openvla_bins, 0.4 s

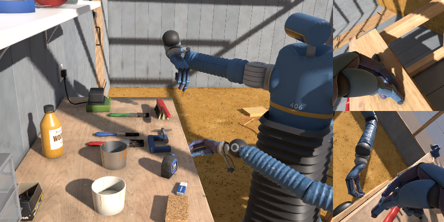R 71 -112 1526, -3 94 35, 43 33 -84, 10, tips 17 24 144, 15 64 142, 6 35 81, -9 31 70. L 107 206 1509, -96 30 1, 9 35 -93, 8, tips 15 -30 144, 23 -53 142, 6 -53 142, -11 -53 137. Camera 742, 3 -94 -35

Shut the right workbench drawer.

128 128 128 128 128 128 19 128 128 128 128 128 128 128 128 128 128 128 128 97 128 125 128 128 129 18 128 128 128 128 128 128 128 128 128 129 127 129
